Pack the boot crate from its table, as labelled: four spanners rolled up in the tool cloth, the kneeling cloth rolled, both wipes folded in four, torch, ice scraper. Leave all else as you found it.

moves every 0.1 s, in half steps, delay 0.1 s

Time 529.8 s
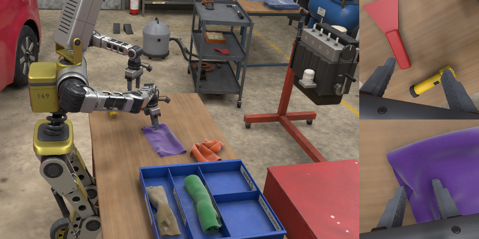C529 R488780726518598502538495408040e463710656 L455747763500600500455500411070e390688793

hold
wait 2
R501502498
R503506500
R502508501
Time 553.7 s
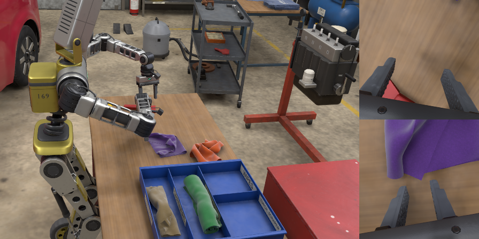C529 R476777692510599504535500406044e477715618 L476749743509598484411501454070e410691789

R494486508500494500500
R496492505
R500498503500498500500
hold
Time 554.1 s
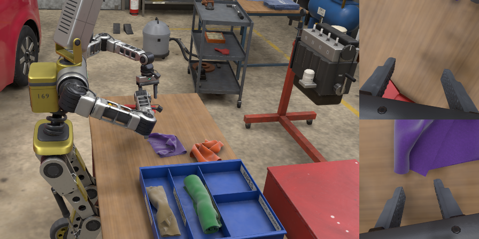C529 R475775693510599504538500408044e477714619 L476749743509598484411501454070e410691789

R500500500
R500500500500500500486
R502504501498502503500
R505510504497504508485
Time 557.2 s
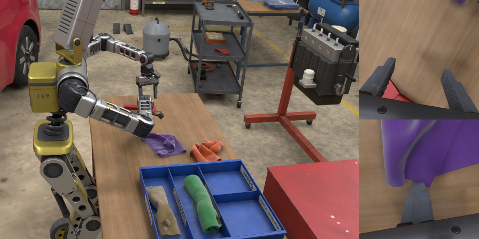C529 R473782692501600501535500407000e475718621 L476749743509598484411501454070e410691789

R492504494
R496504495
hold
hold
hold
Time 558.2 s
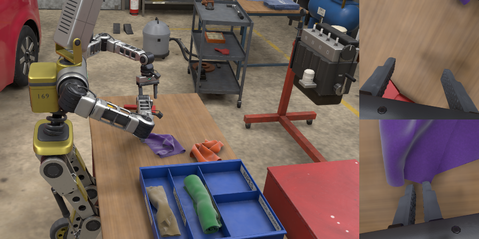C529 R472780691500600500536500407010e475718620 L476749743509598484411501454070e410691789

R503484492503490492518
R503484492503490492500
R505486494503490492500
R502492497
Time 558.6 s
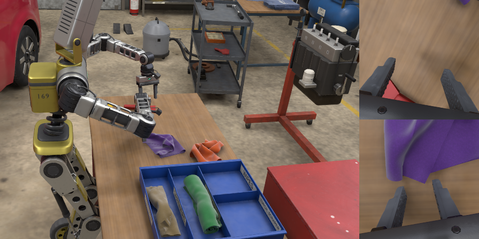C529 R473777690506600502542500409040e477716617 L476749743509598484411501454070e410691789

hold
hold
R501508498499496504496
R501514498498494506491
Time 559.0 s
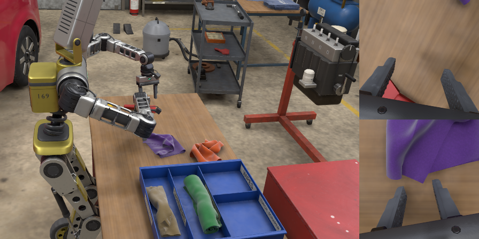C529 R473776689508600503544499410040e477715616 L476749743509598484411501454070e410691789

R502518497498494506500
R501518498498494506496
R501518498497492508500
R501516498495494506500
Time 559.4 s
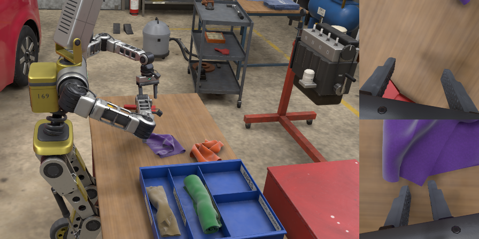C529 R473779689503600502548500413027e476717616 L476749743509598484411501454070e410691789

R501510498498496503500
hold
hold
hold
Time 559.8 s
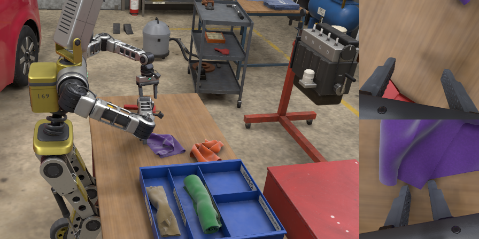C529 R474781688500600501551500414027e476717617 L476749743509598484411501454070e410691789

hold
R500502500
hold
R500504500
R500504500500500500495
R498504499
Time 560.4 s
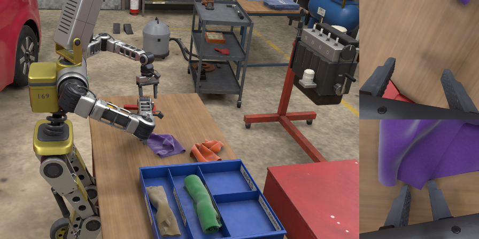C529 R474782688500600501551500414027e476717617 L476749743509598484411501454070e410691789

R498504499
R500506500
R500504500
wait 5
R500502500
hold
hold
R500504500
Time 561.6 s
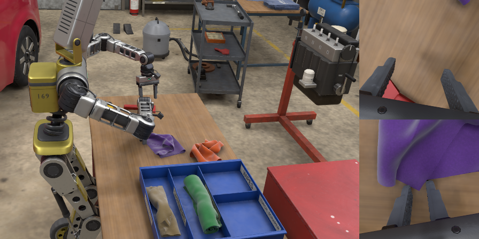C529 R474782688500600501551500414022e476718617 L476749743509598484411501454070e410691789

hold
hold
hold
hold
R500502500
hold
hold
R500504500
hold
hold
hold
hold
R500502500
hold
hold
R500504500
hold
hold
hold
hold
R500502500
hold
hold
R500504500
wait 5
R500502500
hold
hold
R500504500
hold
hold
hold
R500502500500500500491
hold
R500504500
hold
hold
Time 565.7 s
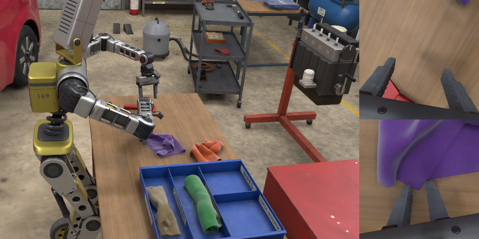C529 R474782688501600501551500414022e476718617 L476749743509598484411501454070e410691789

hold
R498502499499500502503
hold
R500504500500500500493
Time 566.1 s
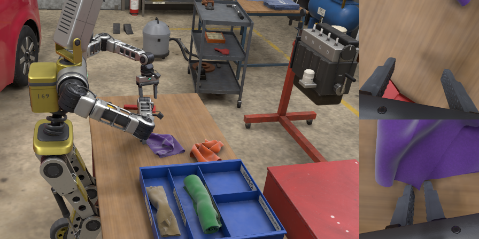C529 R474782688500600500551500414016e476718617 L476749743509598484411501454070e410691789

hold
hold
hold
R500502500500500503497
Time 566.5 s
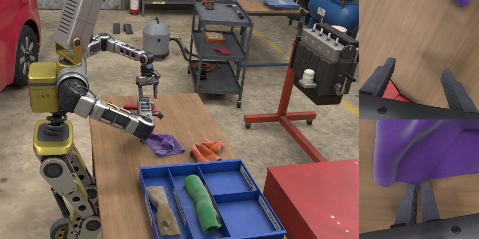C529 R474782688501600500551500414009e476718617 L476749743509598484411501454070e410691789

hold
R500504500500500500506
hold
hold
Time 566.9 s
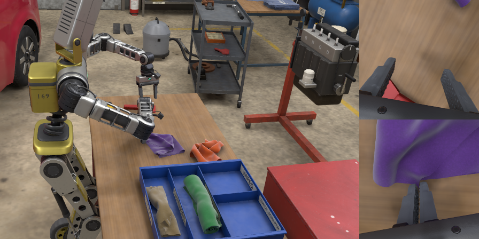C529 R474782689500600501551500414005e476718617 L476749743509598484411501454070e410691789

hold
R500502500499500502495
hold
R500504500500500500500
hold
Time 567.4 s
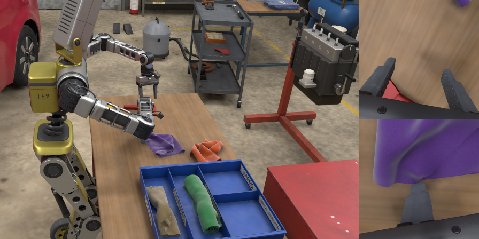C529 R474782689500600500551500414000e476718617 L476749743509598484411501454070e410691789

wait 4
R501502498
hold
hold
R497494498500504500514
R495486496500506500524
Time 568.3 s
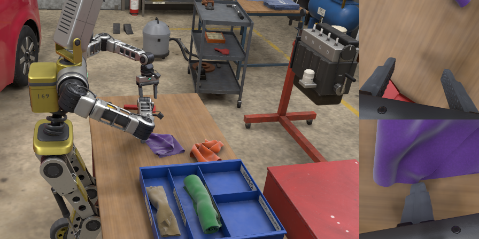C529 R474782688500600501551500414000e476718617 L476749743509598484411501454070e410691789

R494482498501506498500
R494480501502506494516
R495480504504506491500
R497480508507504488516
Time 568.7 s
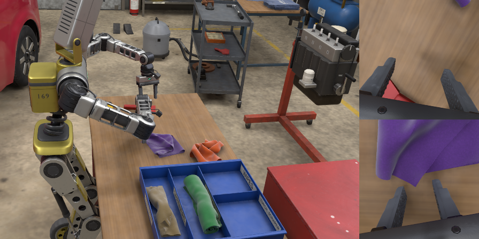C529 R472778688503600502547500412040e476717616 L476749743509598484411501454070e410691789

R498478506507504488500
R498480503507504488500
R499488502
R499496502
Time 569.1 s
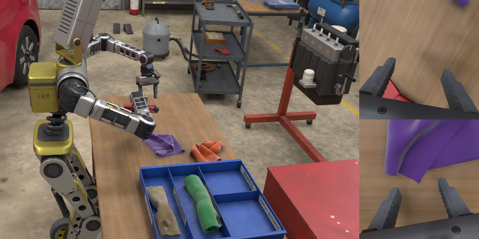C529 R472774689512599506545500411056e477716615 L476749743509598484411501454070e410691789

hold
hold
R500504503499512502496
R501506506499526504491
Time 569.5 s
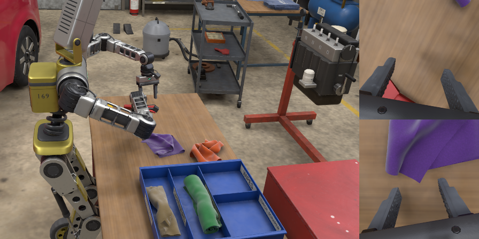C529 R472774690512599506544500410056e477716615 L476749743509598484411501454070e410691789

R501508506499532504500
R501506506499532504496
R501506506501530506500
R502506507500530507495e496504509
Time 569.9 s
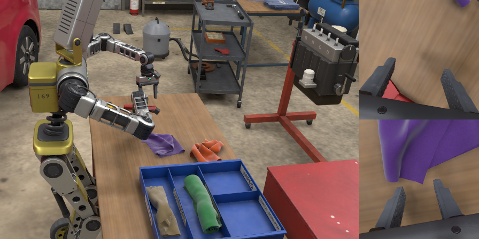C529 R472775691510599503522501403043e476718617 L476749743509598484411501454070e410691789

R501506506500532507500
R501506506499532504496
R501508506499530504500
R501506508499530504496
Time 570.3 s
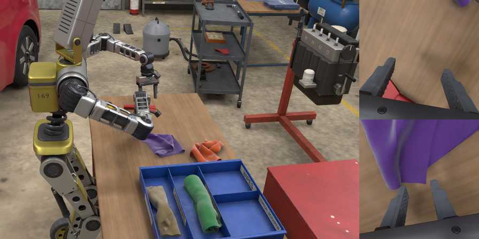C529 R472776692506600501499501400034e475720619 L476749743509598484411501454070e410691789

R500506507500532507500
R501506506500530507500
R502510504499524504500
R499512504499516502500
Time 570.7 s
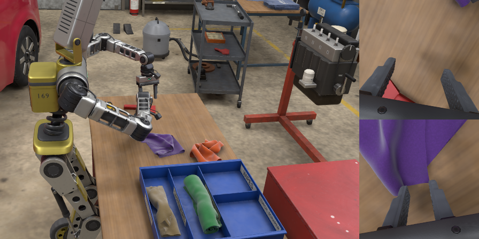C529 R472778693501600500477500403030e473722621 L476749743509598484411501454070e410691789

R499516502500508500500
R499516502500502500503
R500512500
R500504500500500500495
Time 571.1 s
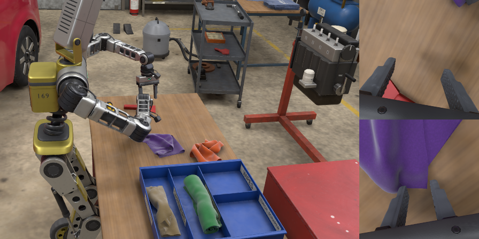C529 R472781694500600499472499404033e472724622 L476749743509598484411501454070e410691789

R500500500
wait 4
R500502500
hold
R500504500
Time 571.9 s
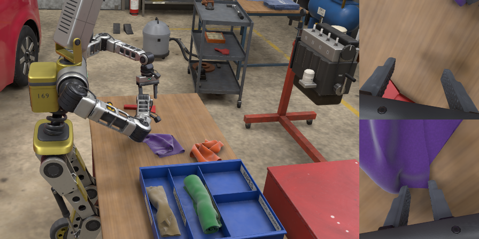C529 R472781694501600499472500404028e472724622 L476749743509598484411501454070e410691789

R500506500
R500506500500500500494
R500506500
hold
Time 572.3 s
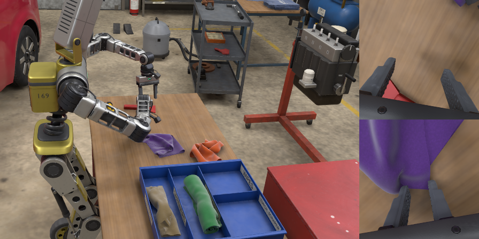C529 R472782694501600500472500404026e471724622 L476749743509598484411501454070e410691789

hold
R500504497500500500495
hold
R500506497499500502494
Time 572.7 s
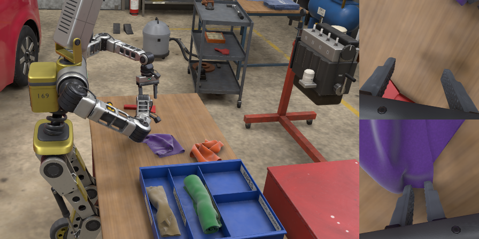C529 R472782694501600500472500404017e471724622 L476749743509598484411501454070e410691789

hold
R500504497499500502497
hold
R500506497499500502493
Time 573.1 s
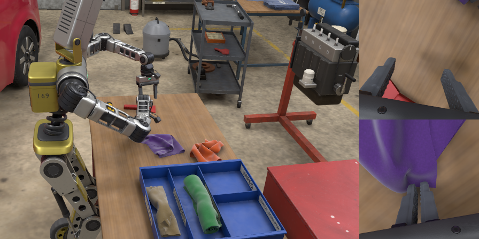C529 R472782694501600500472501404007e471724622 L476749743509598484411501454070e410691789

hold
R500504497
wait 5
R498506499
hold
hold
R498496499
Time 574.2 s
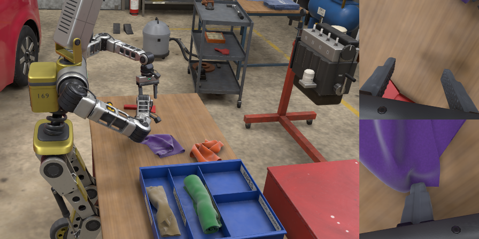C529 R472782694501600500472500404000e471724622 L476749743509598484411501454070e410691789

R498488499497498500514
R499484494498488499510
R497486490500476497508
R498490486501470496500
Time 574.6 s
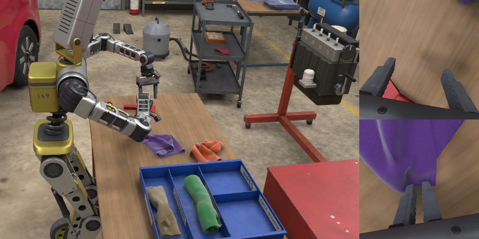C529 R472780694501600499475500403010e472723622 L476749743509598484411501454070e410691789

R496490485499468494511
R495488486499468494500
R497488488500468493512
R497490488502468494500
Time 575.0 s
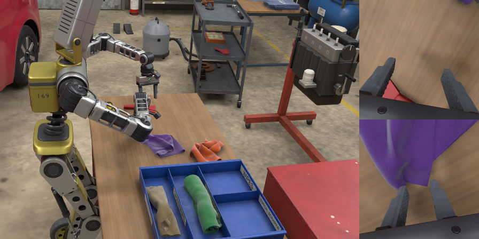C529 R471777691505600500498500400033e474721619 L476749743509598484411501454070e410691789

R497490488501466496511
R497490488499466494500
R497490490499470494500
R498494493500482497500
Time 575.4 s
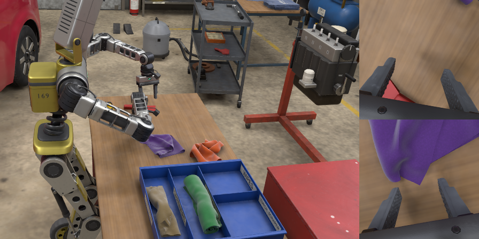C529 R471775688509600502523500403056e475719616 L476749743509598484411501454070e410691789

hold
hold
hold
R502504504499500504480
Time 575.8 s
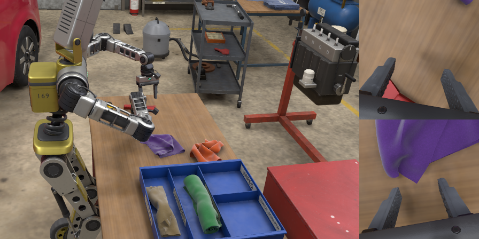C529 R470774687510599503531499405056e476718615 L476749743509598484411501454070e410691789

R504510505498500509460
R506512505497498510474
R505512504497498510484
R505512504496500509500e501498508
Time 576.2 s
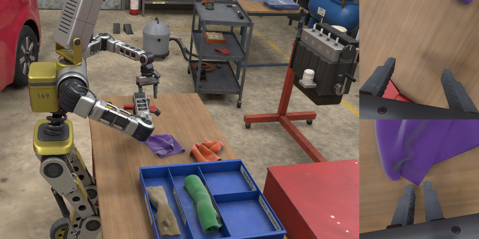C529 R471776688504600501531500405000e475719615 L476749743509598484411501454070e410691789

R502514504497500508500e501498508
R503514502
R502514501
R500516500
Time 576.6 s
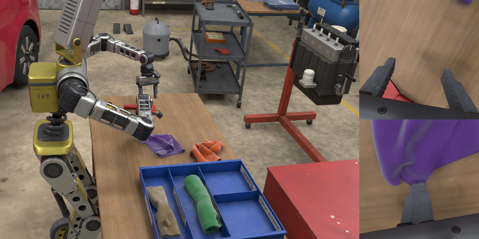C529 R472779689500600500531500405000e475719617 L476749743509598484411501454070e410691789

R500514500
R500508500
R500502500
hold
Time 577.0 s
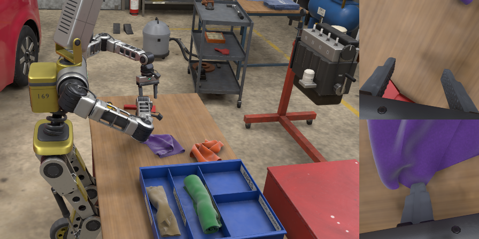C529 R472781689500600500532500405000e475720617 L476749743509598484411501454070e410691789

hold
R500502500
hold
R500504500
R500504500
R499504494500498500500
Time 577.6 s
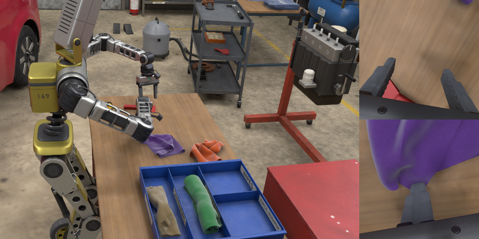C529 R472782689500600500531500405000e475720617 L476749743509598484411501454070e410691789

R497504488500492500500
R496504482500488500500
R495504479500488500500
R494504478500488500500
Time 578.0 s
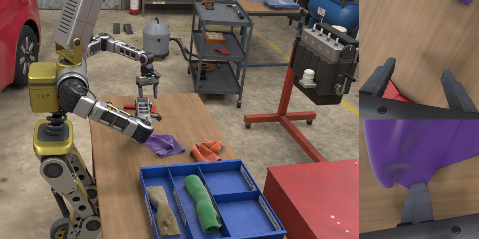C529 R471782686500600501537500407000e475720615 L476749743509598484411501454070e410691789

R494504478500488500500
R494504478499488502500
R494504478497488500500
R497504478498490499500
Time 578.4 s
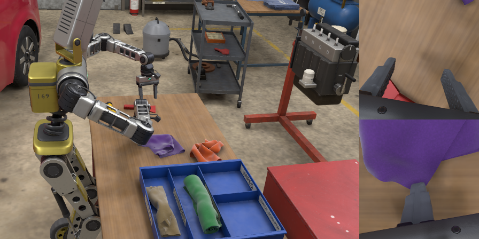C529 R470782682500600501545501411000e475720611 L476749743509598484411501454070e410691789

R498504476500490500500
R499504477499488502500
R499504477499488502500
R499504477498490499500
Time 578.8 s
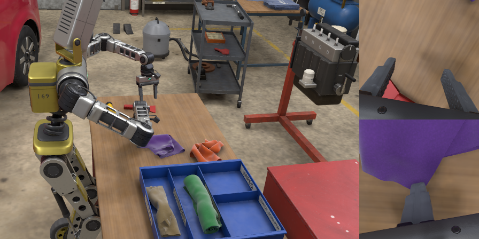C529 R469782678500600501552501415000e475719607 L476749743509598484411501454070e410691789

R499504477498490499500
R499504477499488502500
R499504477499488502500
R499504477500490500500
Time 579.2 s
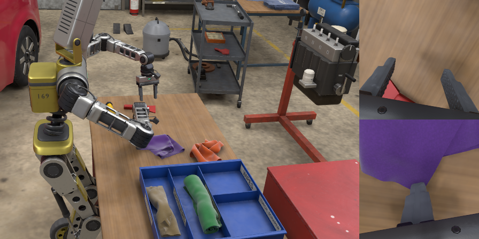C529 R469782674500600501559501419000e475719603 L476749743509598484411501454070e410691789

R501504478498490499500
R502504477497490500500
R504504478499490502500
R504504478500490500500
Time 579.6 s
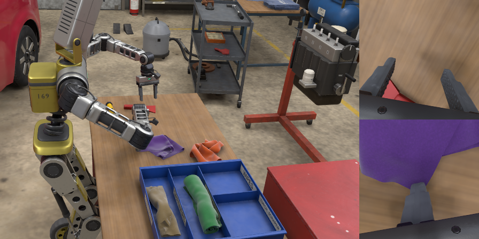C529 R469782670500600501565500424000e475718599 L476749743509598484411501454070e410691789

R504504478500488500500 L500500500
R505504476497488500500
R505504476497490500500
R504504478500490500500
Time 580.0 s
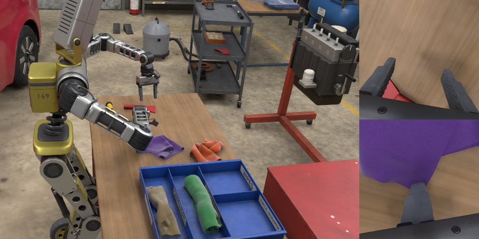C529 R470782665500600500571500429000e475716594 L476749743509598484411501454070e410691789

R504504478500490500500
R505504476498490499500
R505504476497490500500
R503504482499492502500
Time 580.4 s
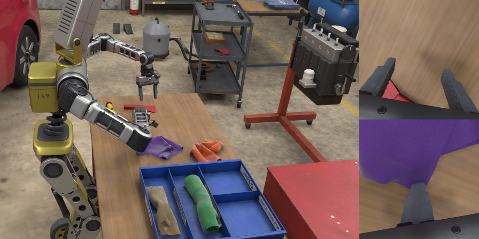C529 R471782661501600501576500435000e474715590 L476749743509598484411501454070e410691789

R503504490
hold
hold
R506482499498500499514
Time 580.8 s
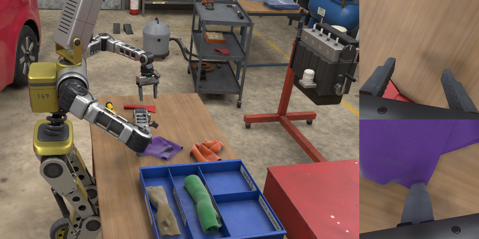C529 R471782660500600501577501437000e474715588 L476749743509598484411501454070e410691789

R511460498498498499522
R520450497
R526452495499498502517
R531454495499496502500
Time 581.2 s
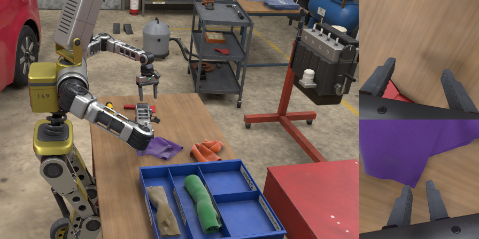C529 R474774659500600500578500437036e475711588 L476749743509598484411501454070e410691789

R530454497500496500517
R530456497498496499500
R531456495500496500517
R531454495500496500500
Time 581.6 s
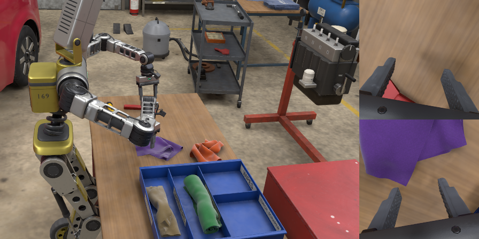C529 R480764658500600500580500440070e476706586 L476749743509598484411501454070e410691789

R528454496500498500517
R527456497500498500500e506472499
R526460499500496500500e506472502
R516474499
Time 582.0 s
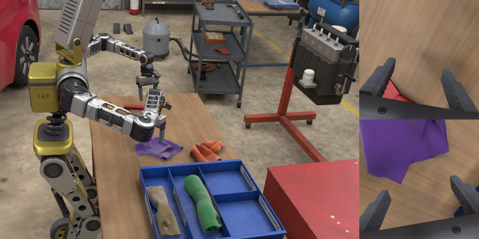C529 R486755657500600500581500442090e477701586 L476749743509598484411501454070e410691789

R504490501
hold
hold
R492516501500486500491
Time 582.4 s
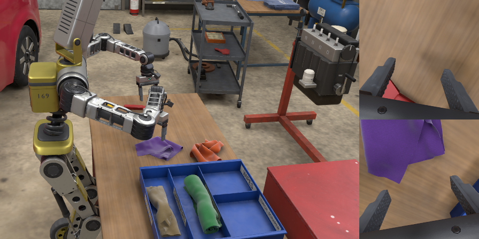C529 R488752657500600500582500442090e478698586 L476749743509598484411501454070e410691789

R486532502500472500481
R482538501500466500500
R480536503500466500491
R482534504500466500500
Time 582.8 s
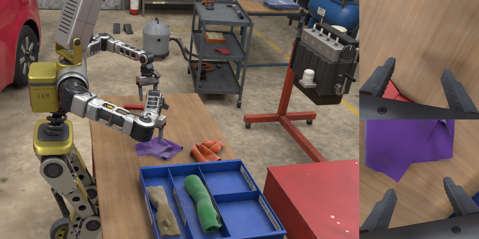C529 R485759658500600500591500459062e478701586 L476749743509598484411501454070e410691789

R484536505500466500491
R482536504500464500500
R480534503500464500490
R482534504501466498500
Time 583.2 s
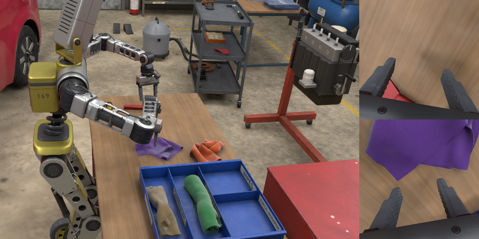C529 R481766659500600500599500484043e477704587 L476749743509598484411501454070e410691789

R483534503501466498491
R483536503500466500500
R484532501500468500500
R492520501500480500500
